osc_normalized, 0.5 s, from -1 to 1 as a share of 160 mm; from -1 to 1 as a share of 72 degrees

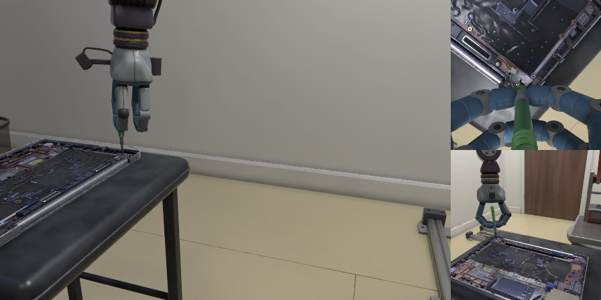R 780 -381 535, 8 5 -100, 64 -77 2, 5, tips 18 -14 131, 18 7 131, -18 4 133, -18 -5 133. Camera 374 237 751, 31 -89 -34, -94 -33 0

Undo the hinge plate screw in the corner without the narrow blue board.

[-0.084, 0.154, 0.199, -0.100, 0.049, 0.105, 1.00, -0.001, -0.031, 0.025, -0.013, 0.037, 0.026, 0.000, 0.040, 0.044, 0.000, -0.031, 0.036]
